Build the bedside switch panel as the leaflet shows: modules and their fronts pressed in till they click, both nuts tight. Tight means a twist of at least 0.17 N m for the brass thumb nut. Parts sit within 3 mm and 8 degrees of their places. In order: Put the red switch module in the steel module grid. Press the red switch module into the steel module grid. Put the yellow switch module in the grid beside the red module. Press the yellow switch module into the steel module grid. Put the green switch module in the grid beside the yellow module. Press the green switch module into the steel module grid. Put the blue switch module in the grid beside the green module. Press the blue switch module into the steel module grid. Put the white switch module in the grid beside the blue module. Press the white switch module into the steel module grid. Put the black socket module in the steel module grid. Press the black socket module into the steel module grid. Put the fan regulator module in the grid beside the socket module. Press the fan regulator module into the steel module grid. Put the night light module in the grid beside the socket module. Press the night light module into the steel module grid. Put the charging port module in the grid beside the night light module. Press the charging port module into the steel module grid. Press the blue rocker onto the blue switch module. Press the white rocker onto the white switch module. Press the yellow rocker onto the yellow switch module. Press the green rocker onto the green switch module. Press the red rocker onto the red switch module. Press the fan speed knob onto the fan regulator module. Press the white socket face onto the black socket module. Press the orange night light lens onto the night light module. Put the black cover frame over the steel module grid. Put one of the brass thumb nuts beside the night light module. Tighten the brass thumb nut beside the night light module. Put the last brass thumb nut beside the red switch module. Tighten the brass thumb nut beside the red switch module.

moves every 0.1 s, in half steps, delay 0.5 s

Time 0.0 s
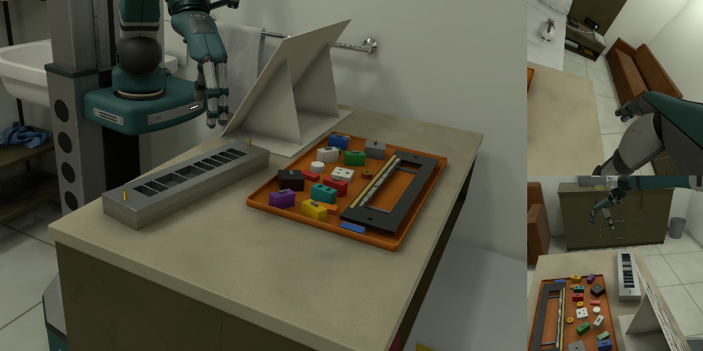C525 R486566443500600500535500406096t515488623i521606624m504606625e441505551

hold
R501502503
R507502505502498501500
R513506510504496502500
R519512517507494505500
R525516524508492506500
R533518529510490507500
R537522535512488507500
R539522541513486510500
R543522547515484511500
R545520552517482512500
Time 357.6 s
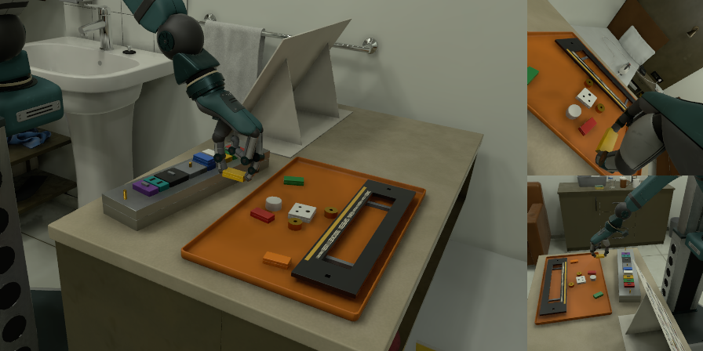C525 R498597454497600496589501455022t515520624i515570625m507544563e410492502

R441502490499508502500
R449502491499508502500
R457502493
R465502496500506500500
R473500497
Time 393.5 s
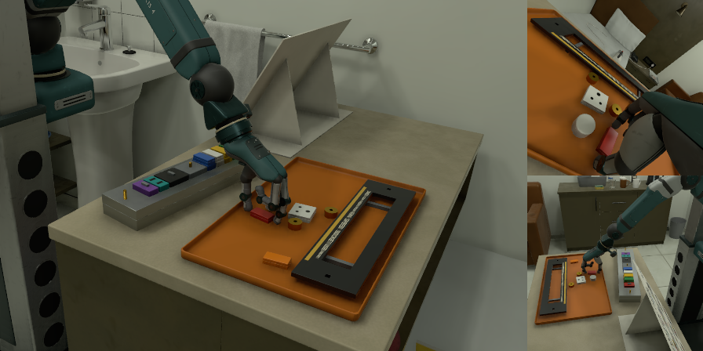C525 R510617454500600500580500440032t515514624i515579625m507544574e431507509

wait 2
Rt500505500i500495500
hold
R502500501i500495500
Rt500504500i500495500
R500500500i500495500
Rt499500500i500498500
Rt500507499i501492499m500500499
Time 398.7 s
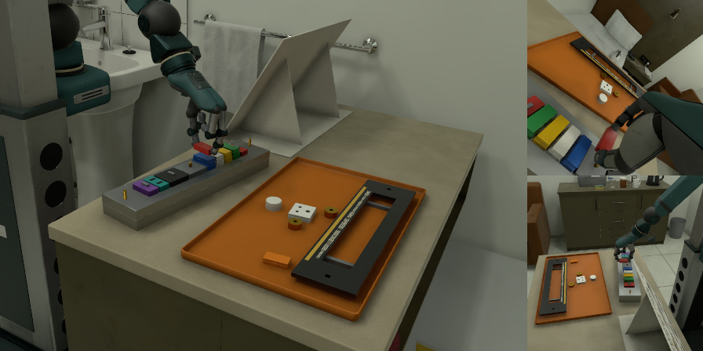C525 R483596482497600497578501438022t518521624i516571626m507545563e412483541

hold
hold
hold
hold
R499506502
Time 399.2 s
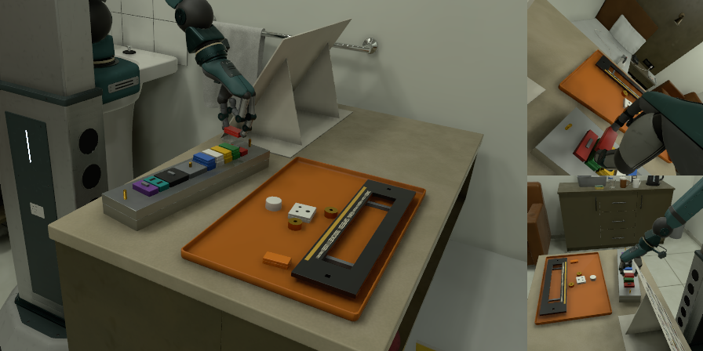C525 R495596505497600497578501438022t518521624i516571626m507545563e423483563

R499512502t500524493
R500520504
R501526507
R502524505501500498500
R501518503
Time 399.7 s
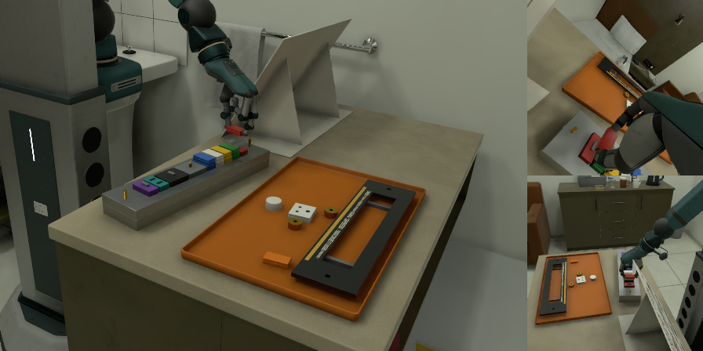C525 R495596506497600497578501438022t518521624i515571625m507545563e424483565

hold
hold
Rt500523494
hold
hold
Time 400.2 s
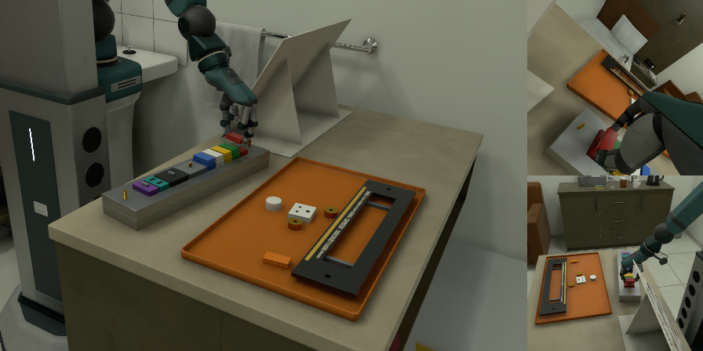C525 R495602507497600498578501438022t517521624i515571625m507545563e426484563

R502500501497496501500
R503500499494490504500
R503502497494490504500
R503502497497494503500
R503504499
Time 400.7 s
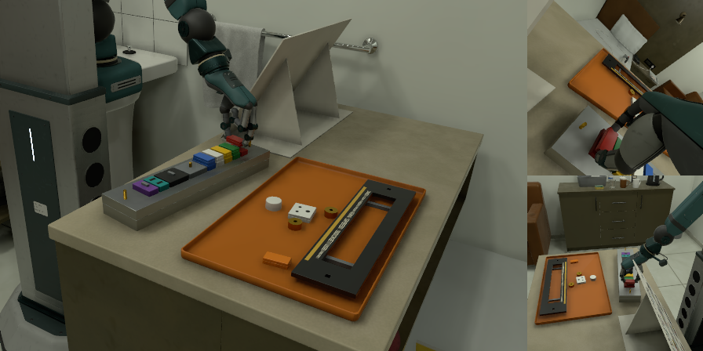C525 R496603507497600498578501438022t516521624i515571625m507545563e427485562

R500506500
R499506502
R499504502
R502502501
R502502501
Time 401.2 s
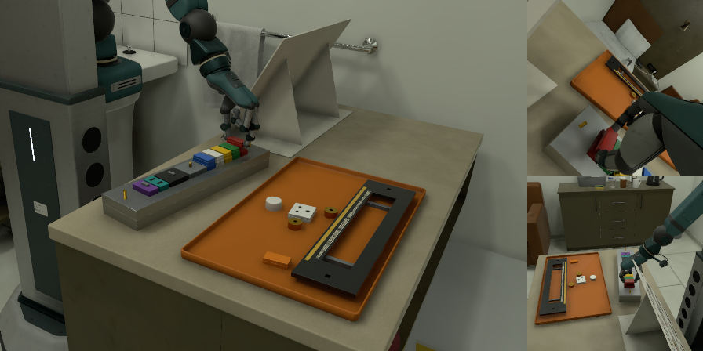C525 R496603506495600494582500442022t516521624i515571625m507545563e428485562

R500502500
hold
R499502502
R499504502
hold
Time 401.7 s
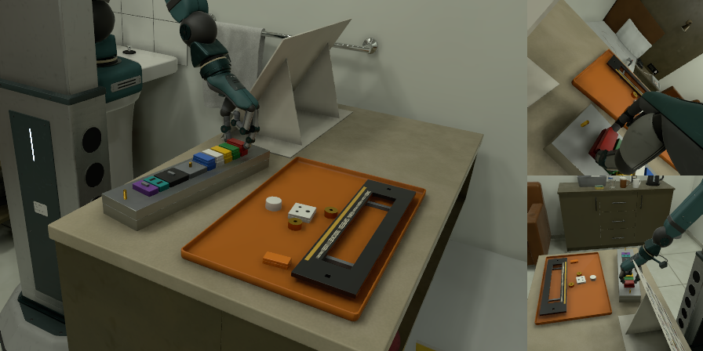C525 R496604507495600494582500443022t516521624i515571625m507545563e428485561

R500502500
R500504500
hold
R500504500
R500504500
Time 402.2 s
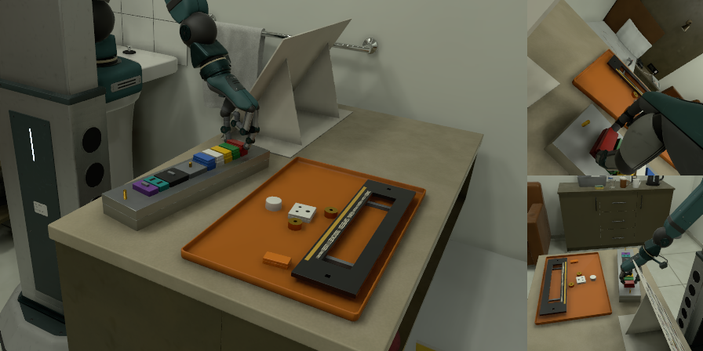C525 R496605507495600494582500443022t516521624i515571625m507545563e428486561

R500504500
hold
R500500500
hold
hold
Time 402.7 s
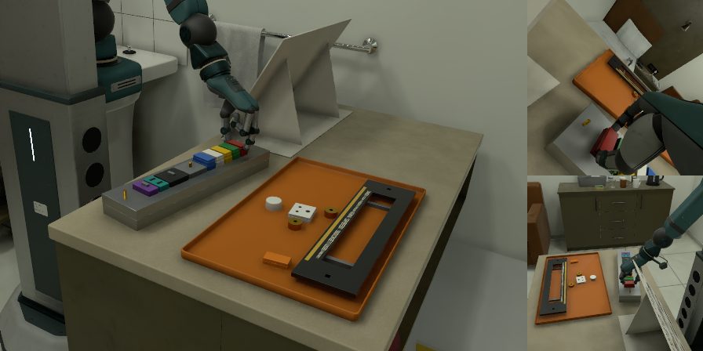C525 R496605507495600494582500443022t515521624i515571625m507545563e429486561

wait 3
Rt500512498i502488498
Rt500499500i500499500
Rt500498500i500502500
Rt500496500i500504500
Rt500493500i500508500m500499503
R499500502m500499507
Rt500497500i500504500m500498507
Rm500500506
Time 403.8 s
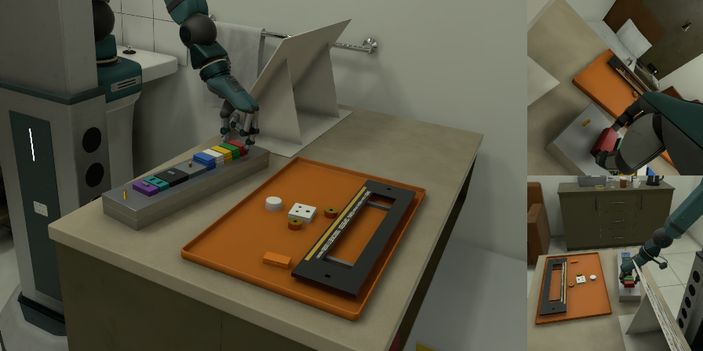C525 R496605506495600494582500443023t515520624i515572626m507545563e429486561

R501492498t500501500i500499500m500500504
R501476498m500500503
R500464500
R501462503
R504472502m500500501
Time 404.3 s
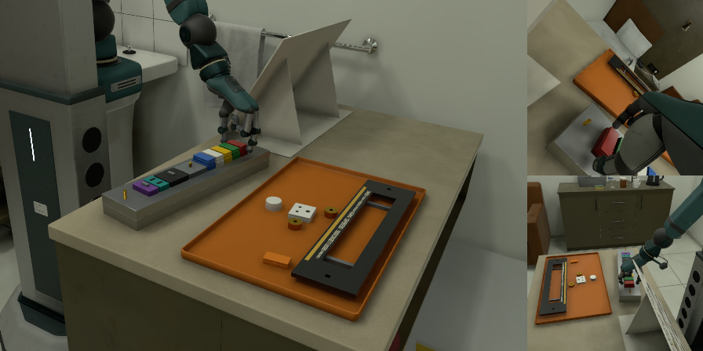C525 R496605507495600494582500443034t515513624i515580626m507543569e429486561

R502488501
hold
hold
B497500500
B488500500
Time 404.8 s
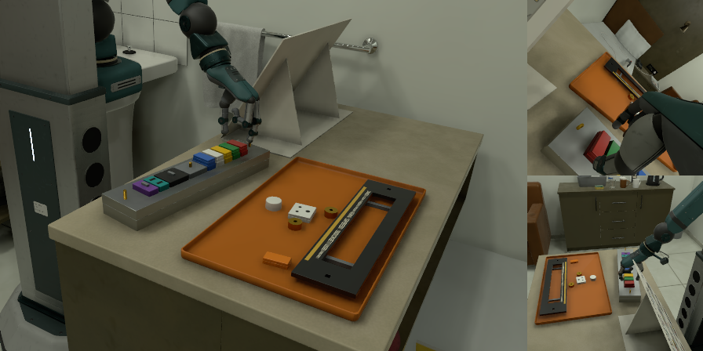C525 R496599507495600494582500443032t515514624i515579626m507543573e425484564

B474500500
B461500501
B450500501
B443500501
B438500501
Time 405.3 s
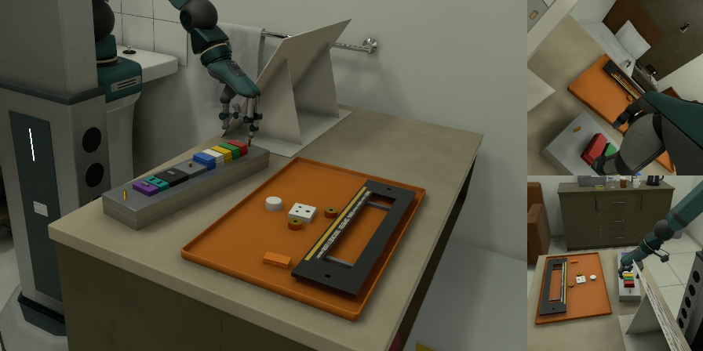C525 R496597507495600494582500443032t515514624i515579626m507543574e425483564

B436500501
B438500501
B443500501
B451500501
B461500501
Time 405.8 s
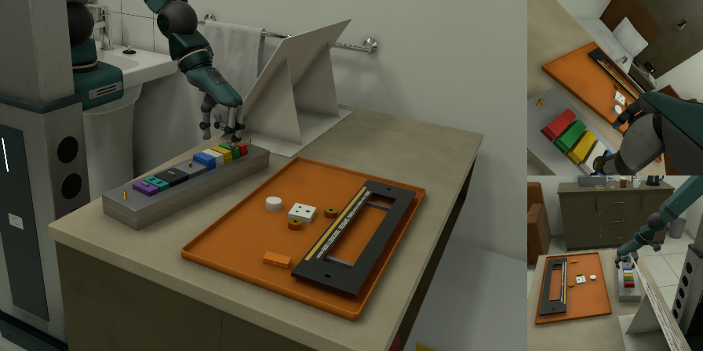C525 R486597488495600494582500443032t515514624i515579626m507543574e415483545

B474500500
B487500500
hold
hold
hold
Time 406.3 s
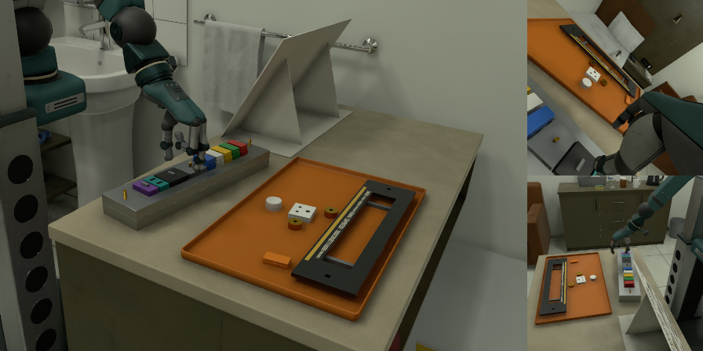C525 R472597460495600494582500443032t515514624i515579626m507543574e401483518

hold
R506500502500500500500t500505500i500494500
R514500504
R524500506503500499500t500505500i500494500
R534500508503500497500t500504500
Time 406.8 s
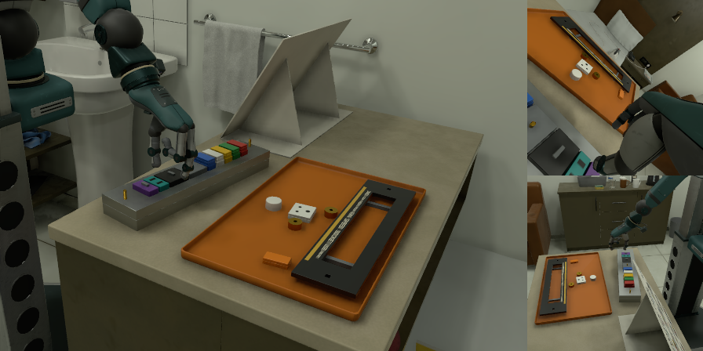C525 R469597454495600494582500443032t515514624i515579626m507543574e397483512

R547502511503498497500i501495499
R558504516503498497500t500507499i501491498m500500498
R566504519504498495500t500501500i500501500m499500500
R570506519504498495500
R575508517506498496500
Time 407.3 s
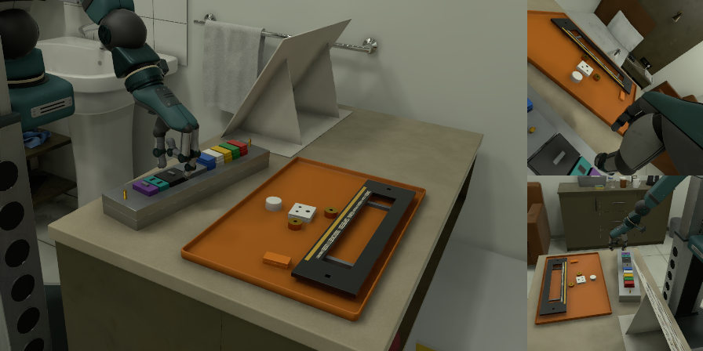C525 R472597455496600495582501443025t515518625i515574626m507543574e399484511

R578510516504498495500i500501500
R574514514504498495500
R570518515504498495500
R563524510
R558528507503500497500
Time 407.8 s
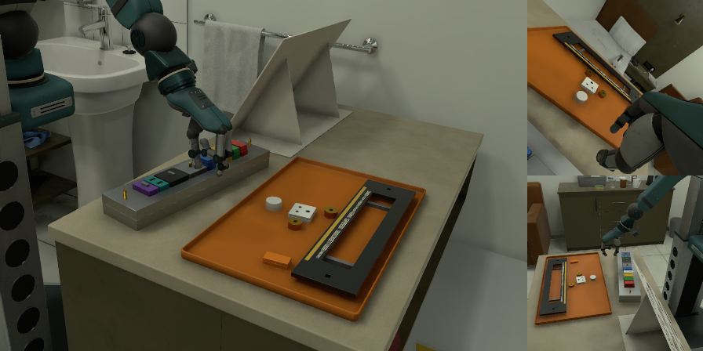C525 R485598458499600498583500445018t515523624i516569625m506543574e407488510

R548526505503500497500
R540522504
R527516503
R516510503501500498500
hold
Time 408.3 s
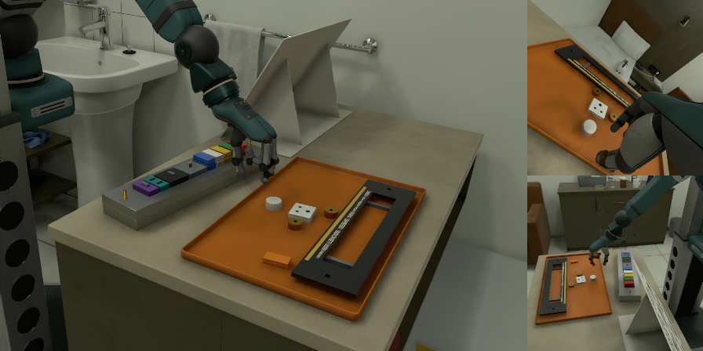C525 R506603462502600503584500446021t515522625i516572625m506543574e419496507

R502500501
hold
hold
R499502502
R497504501
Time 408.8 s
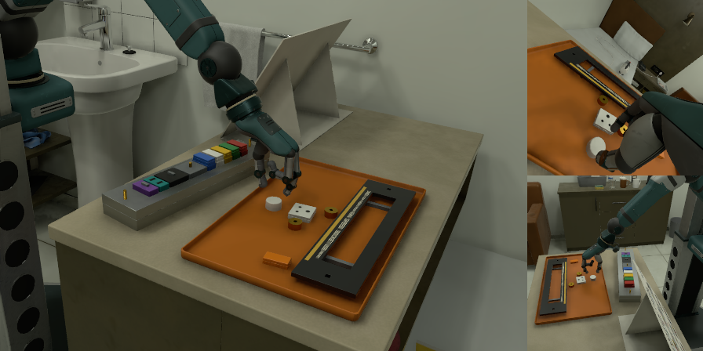C525 R516608463503600505584500447021t515522625i516572625m506543574e425502505

R497508503
R497510503
R497512503
R497512503
R499510502
R499510502
R500510500
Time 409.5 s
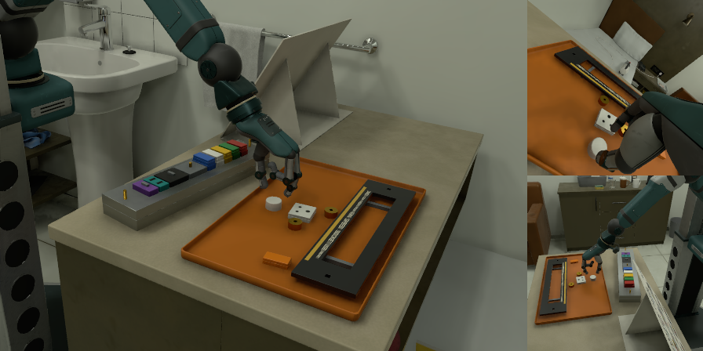C525 R516609463503600505584500446021t515522625i516572625m506543574e426502505

R500510500
R500510500
R500510500
R502508501
hold
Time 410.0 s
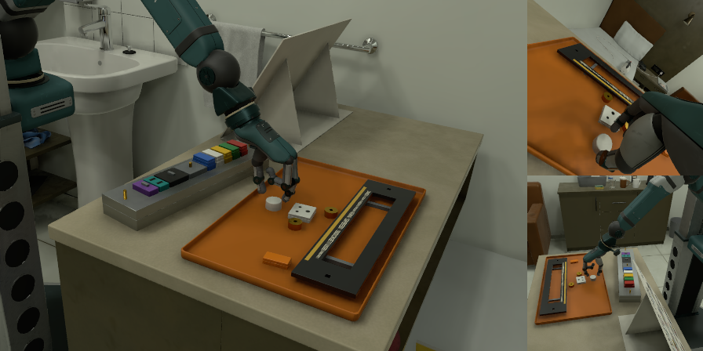C525 R515612464503600505585500447021t515522625i516572625m506543574e427503505

R500504500
R500504500
hold
hold
R500502500
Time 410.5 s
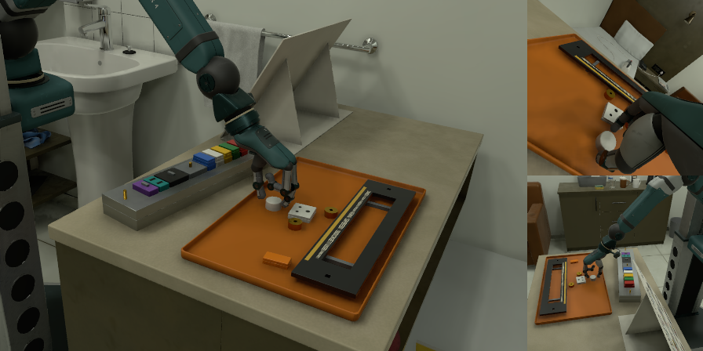C525 R515615464503600505585500447021t515522625i516572625m506543574e428505504

R498504499
R498504499
R498504499
R499504502
R499504502
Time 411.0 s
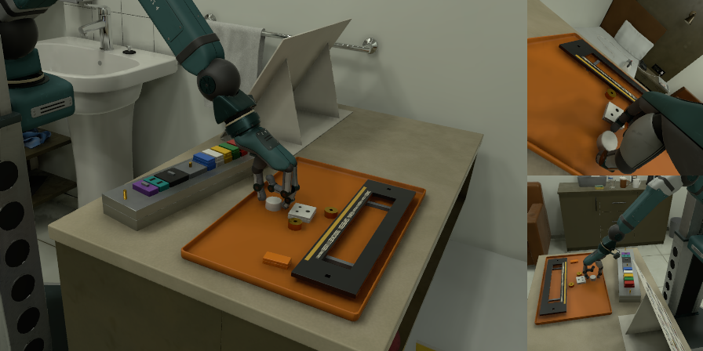C525 R515615464503600505585500447021t515522625i516572625m506543574e428505504

R502504501
R501504498
R500500500i499501500
R500500500t500501500
hold
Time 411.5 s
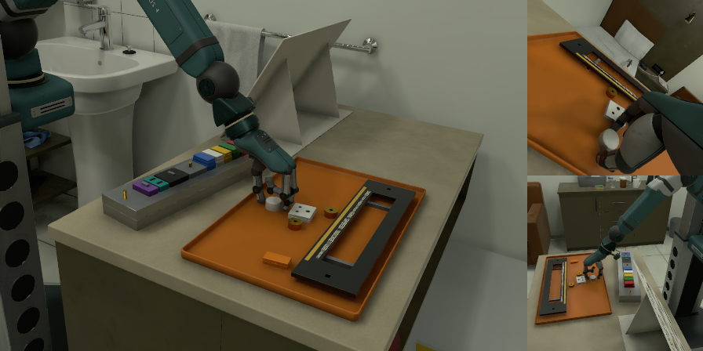C525 R515617464503600505585500447021t515522625i516572625m506543574e428506504

hold
hold
hold
R501500498t500505500i500496500
R501498498
Rt500505500i500495500
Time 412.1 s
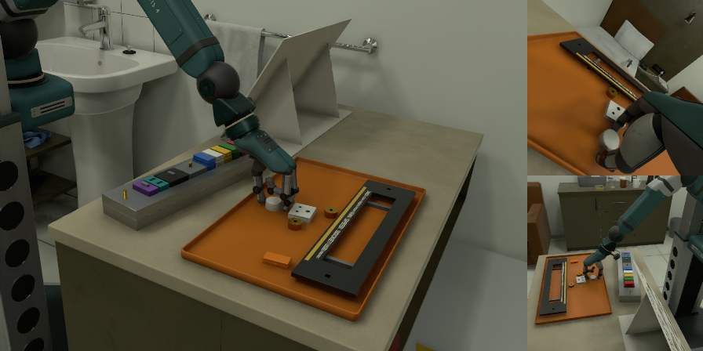C525 R515617464503600505585500447021t516522625i515572625m506543574e428506504

Rt500505500i500495500
Rt500503499i500497499
Rt500510497i501491497m500501498
Rt501516495i502484495m501500497
Rt501518495i502483495m501500497
Rt502517495m500500497
Rm500500497
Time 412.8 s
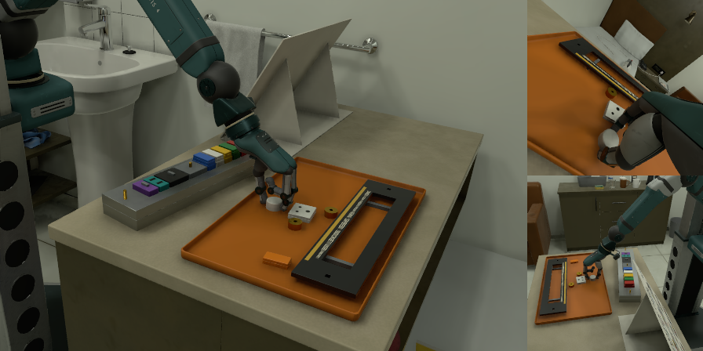C525 R515616464503600505584500447014t516527625i515568626m506543574e428506504

Rm500500497
R500496500m500500497
R499490502
R499480502m500500497
R499474502
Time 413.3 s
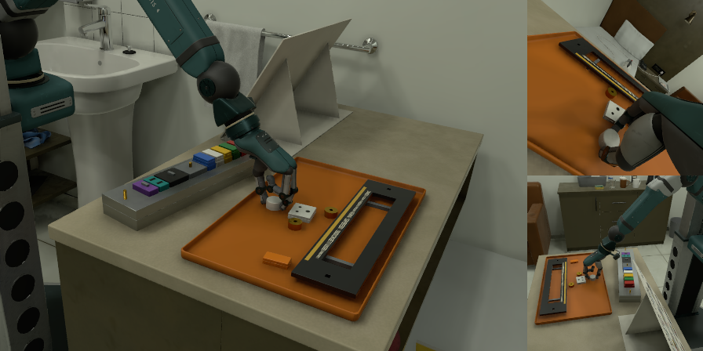C525 R515616464503600505584500447012t515528624i515567625m507543570e428506504

R500466500
R500458500m500501498
R495450502
R482448506
R465458511500502500500
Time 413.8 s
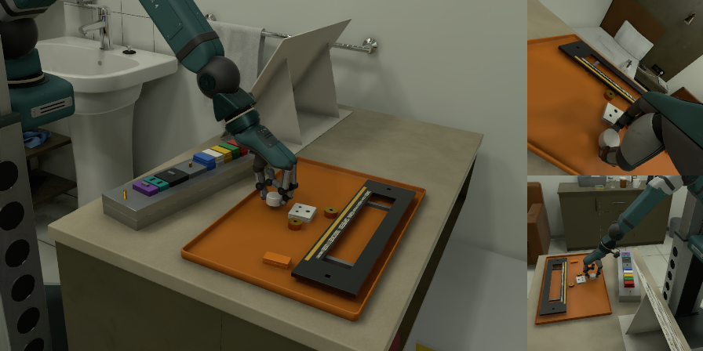C525 R515613464503600505585500447012t515528624i515567625m507544565e428505504

R449474517
R438486524500502500500
R433492526500502500500
R432494527
R433494526502502501500
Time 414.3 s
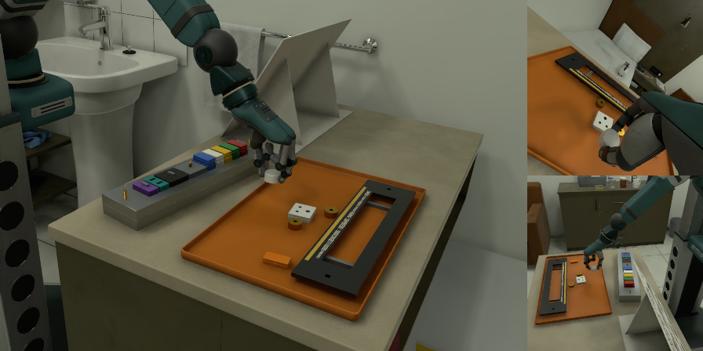C525 R513602465503600505584500446012t515529624i515567625m507545563e422498507

R433496524502504501500
R436498523
R439498522
R443498521499502502500
R450502520
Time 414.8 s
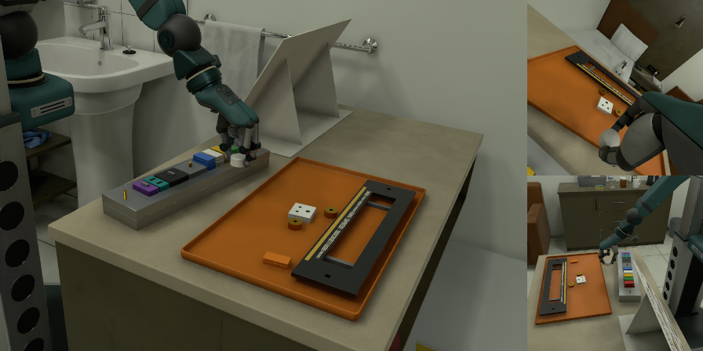C525 R496598471504600505583499445012t515529624i515567625m507545563e411489512

R458508517
R471516512
R483520508
R494518504
R499512502
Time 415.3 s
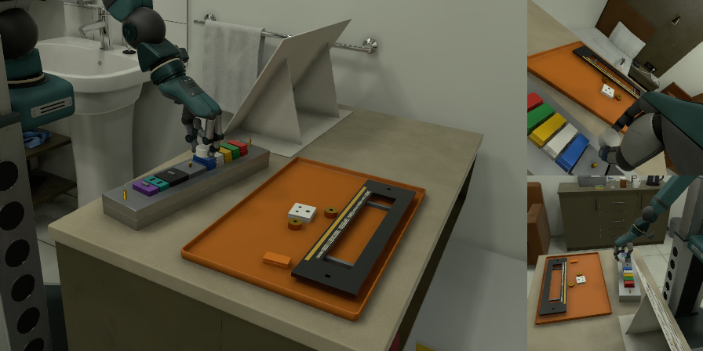C525 R479598477505600505582499443012t515529624i515566625m507545563e399482518

hold
hold
hold
hold
hold
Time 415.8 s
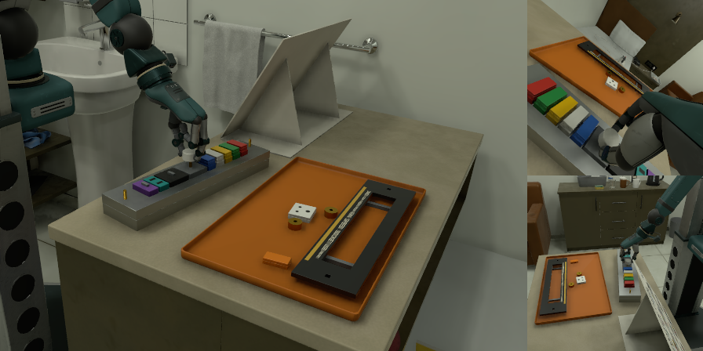C525 R474602479504600505582499443012t515529624i515566625m507545563e397481519

R501500498
R500502496
hold
R501504498
R500504500
R500504500
hold
R500502500
R502502501
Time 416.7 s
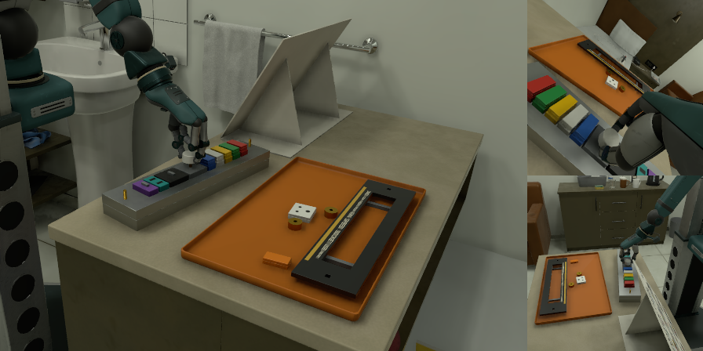C525 R474602479504600505582499443012t515529624i515566625m507545563e398482518

R502502501
R500502500
R500504500
hold
R501502498
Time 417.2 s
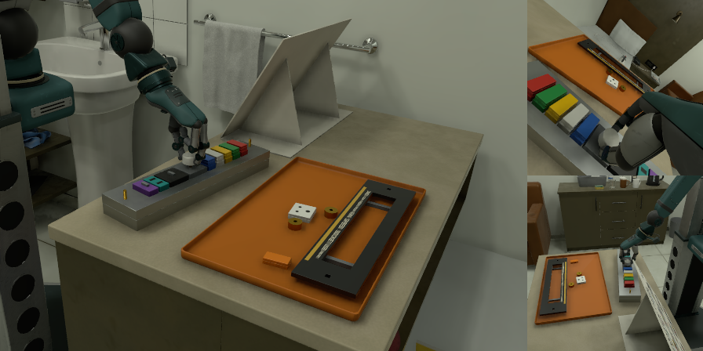C525 R474603479504600505582499443012t515529624i515566625m507545563e399482518

R500502500
R500504500
R500504500
R500504500
R501504498
